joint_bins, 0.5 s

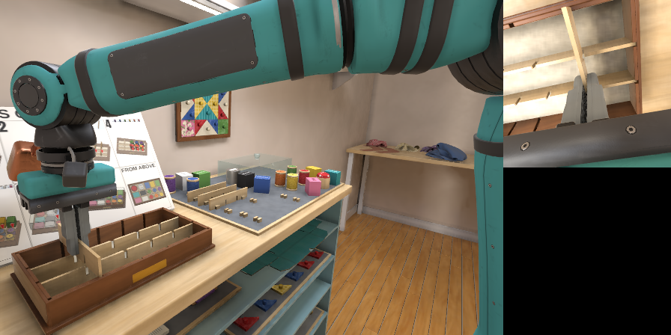R joints -6 7 96 0 76 28, 724 68 915, 0 0 -100, 37 93 0, 3. Camera 365 355 1136, 27 -94 -22, -96 -28 4

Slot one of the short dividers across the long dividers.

128 128 129 128 127 128 0
